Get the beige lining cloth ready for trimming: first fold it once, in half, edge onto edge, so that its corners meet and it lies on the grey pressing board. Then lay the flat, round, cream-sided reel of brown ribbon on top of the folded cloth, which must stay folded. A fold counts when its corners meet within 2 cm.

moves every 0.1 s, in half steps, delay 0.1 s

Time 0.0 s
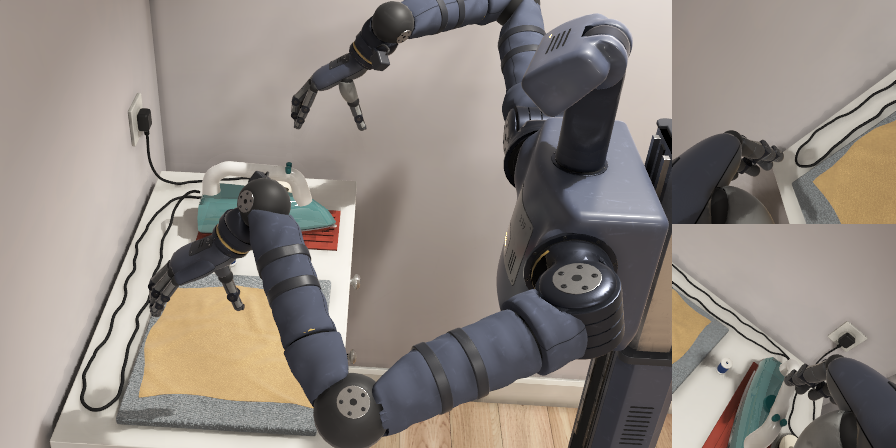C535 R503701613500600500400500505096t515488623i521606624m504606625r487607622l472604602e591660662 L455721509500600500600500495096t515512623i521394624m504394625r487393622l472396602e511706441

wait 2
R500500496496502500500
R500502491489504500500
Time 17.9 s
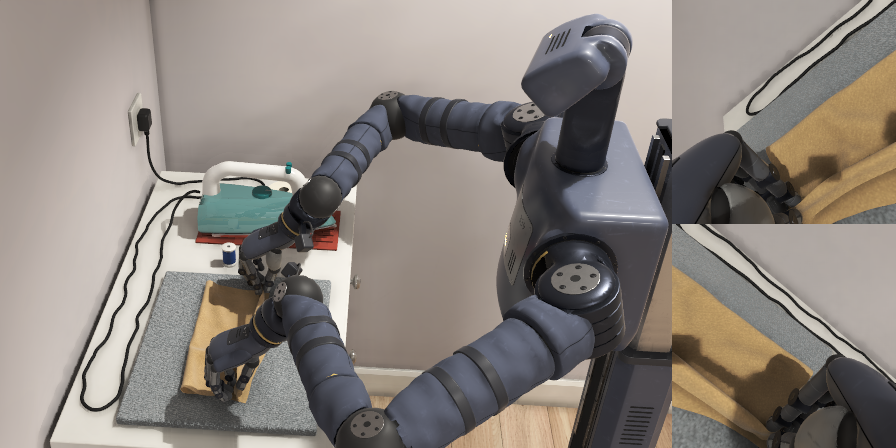C535 R473761568500600500400500506000t513539625i521551626m504553626r487552622l472554609e534710640 L466762507500600500600500495001t515462624i521447626m504445625r488445622l472442610e518709429

R501436522500494500500t502475497i499527497m501526499r500523500l499521500 L502478501t500524500i500477499m500479500r500479500l500477500
R504430546500492500500t500473499i500523499m500522500r500523500l500524500 L503476499t500522500i500477499m500479500r500478500
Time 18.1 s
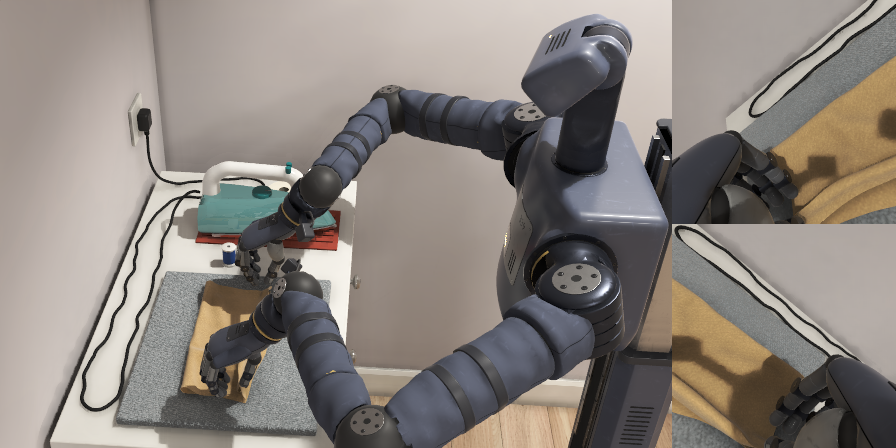C535 R473756569500600500400500504017t515531624i521563625m504563625r487561622l472563609e533707641 L466760507500600500600500495024t515472625i521434626m504433625r487434622l472433610e518707429

R505428566500492500500t500474501i500525501m500520501r500525500l500526498 L503472497r500485500l501487499
R506430575500492500500t499475502i501525502m499524501r500527500l500522496 L502472496l501494500
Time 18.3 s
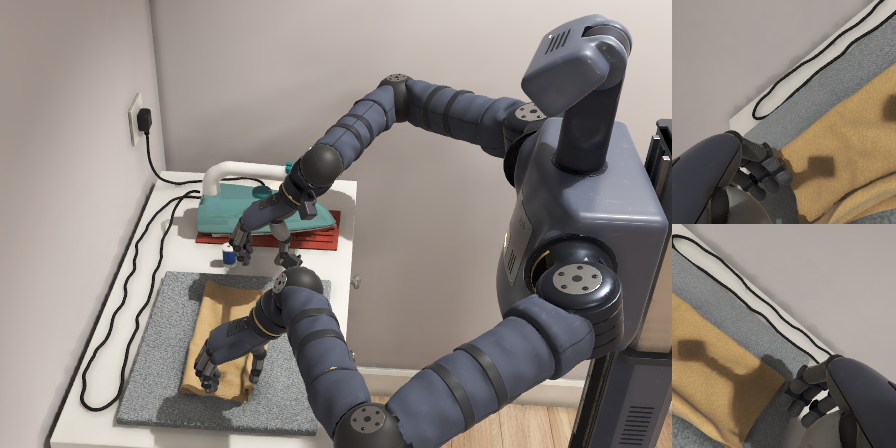C535 R474748575500600500400500501050t515514623i520579624m505578625r487577622l472579610e536703645 L467757507500600500600500495051t515486625i521420626m504420625r487421622l472420610e518706428

R505434581500492500500t500482501i501518501m499521500r500521500l501515496 L501474494l501496500
R506436584501492498500i500509499r500513499 L501476492l500497500
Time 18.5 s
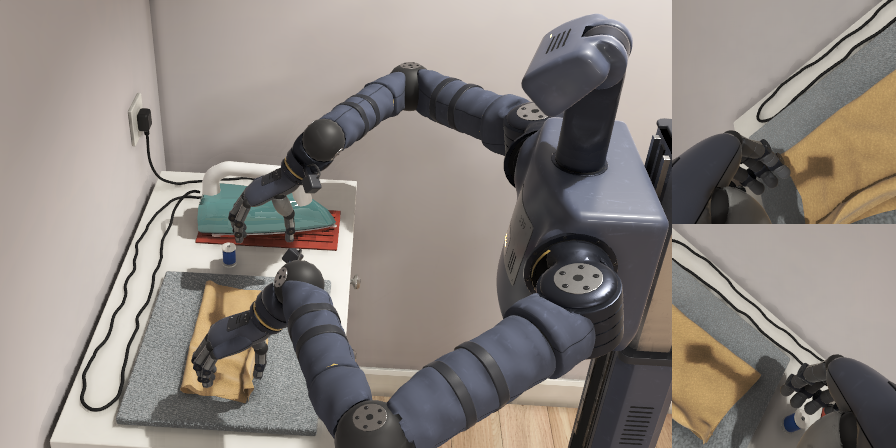C535 R474740583500600500400500498082t515498625i521598626m504593626r487594623l472594607e542699650 L467754506500600500600500495059t515490625i521416625m504416625r487416622l473416609e518705428

R506438584501492498500m500505499l501504498 L502474490
R505440586500492500500l500503499 L502474490
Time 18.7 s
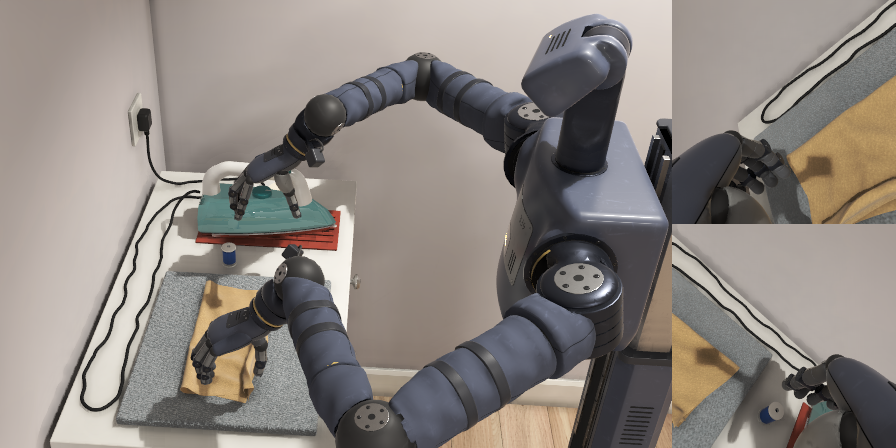C535 R475734592500600500400500495093t515492624i521599626m504601625r487601622l472599605e549696655 L467751505500600500600500495060t515491625i521415625m504416625r487416622l473414609e518703427

R505448590500492500500e562474532 L503476488
R505454595500492500500 L504478486
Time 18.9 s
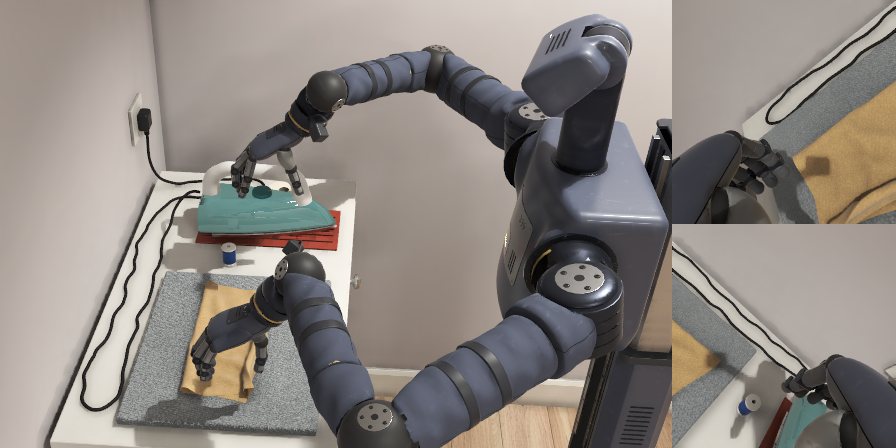C535 R475728601500600500400500492092t515492624i520598627m504601625r487602622l473599605e555694659 L467749504500600500600500495060t515491625i521415625m504416625r487416622l473414609e518702426

R506464597500494500500 L505478485
R507472600500494500500 L505480485
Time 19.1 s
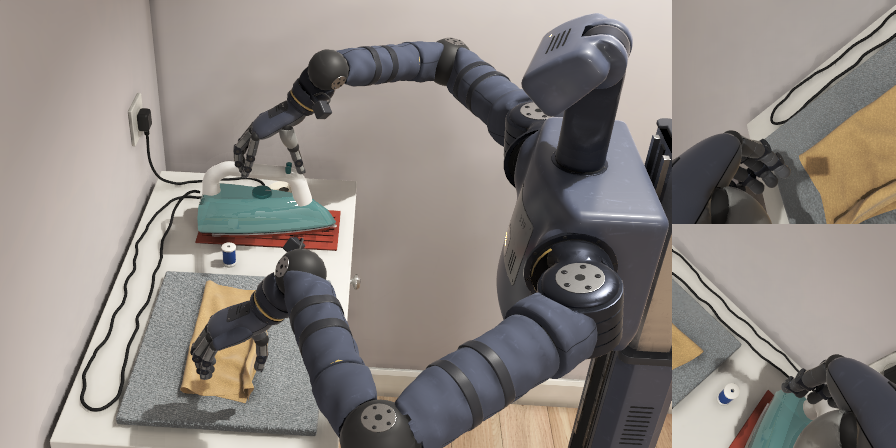C535 R476723612500600500401500489092t515492624i520598627m504602625r487602622l472601604e562691662 L468746503500600500600500495060t515491625i521415625m504416625r487416622l473414609e519701425

R507482602500492500500 L504480482
R506492604500492500500 L504482482
